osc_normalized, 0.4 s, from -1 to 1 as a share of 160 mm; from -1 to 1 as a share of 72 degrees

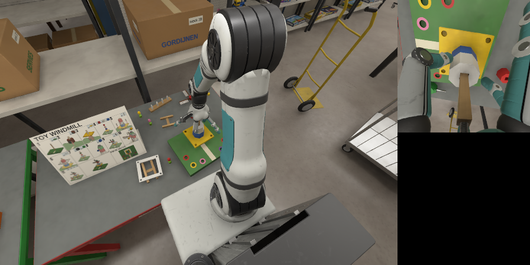R 463 -82 187, 0 1 -100, 78 -62 -1, 68, tips 0 -42 147, 112 -36 130, 25 34 147, -25 34 147, -112 -36 130. Base. Camera 5 154 888, 49 -25 -83, -46 -89 0

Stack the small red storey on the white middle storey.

[-0.007, 0.004, 0.231, 0.000, 0.000, 0.000, 0.13, 0.000, 0.000, 0.000, 0.000, 0.000, 0.000, 0.000, 0.000, 0.000, 0.000, 0.000, 0.000, -0.003, -0.006, -0.003, 0.000, 0.000, 0.000]
